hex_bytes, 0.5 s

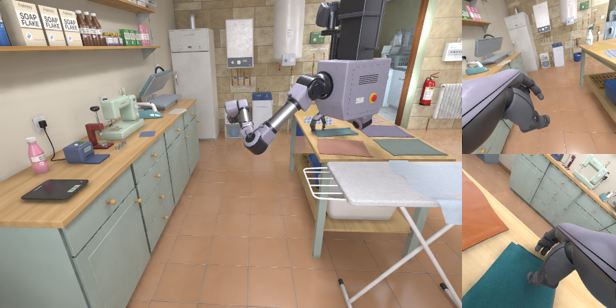R 638 599 1825, 9 99 -5, -99 8 -10, 46, tips 15 17 125, 23 77 125, 5 78 125, -14 78 121, -35 78 109. L 41 456 1554, 35 89 30, 29 21 -94, 20, tips 15 -22 124, 23 -71 125, 5 -44 75, -11 -40 66, -27 -38 60. Base. Camera 1459, -2 39 92, 100 4 0

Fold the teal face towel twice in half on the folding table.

7F483192880080380985C800800800800800800800800800800800800800800800800800800800800800CBD800800800800800800800800800800800800800800800800800800
